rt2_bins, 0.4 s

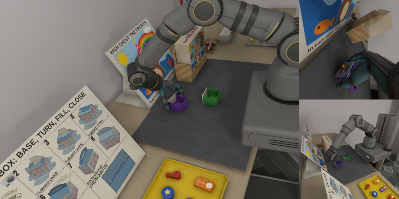R 451 -11 33, -29 10 -95, -33 -95 0, 66, tips 12 0 105, 18 78 106, 3 78 105. Base. Camera 118 723 677, 41 -68 -61, -91 -37 -19

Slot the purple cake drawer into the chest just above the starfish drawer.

0 128 128 128 128 128 128 86 128 131 128 128 124 128 128 124 128 128 128 128
